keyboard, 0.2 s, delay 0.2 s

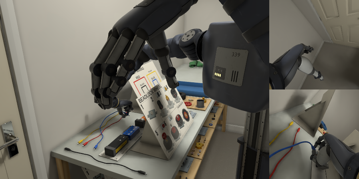R -64 550 1215, 32 94 14, 53 -30 80, 1, tips 17 35 106, 18 58 108, 7 45 63, -10 42 56, -22 42 51. L 3 98 311, 0 100 0, 89 0 45, 96, tips 15 12 123, 21 -106 124, 4 -106 125, -13 -107 122, -28 -104 102. Camera 600, -1 31 95, 100 4 0

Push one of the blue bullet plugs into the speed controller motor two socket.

R> a1 r3 s11 i2 e8 j2 x1
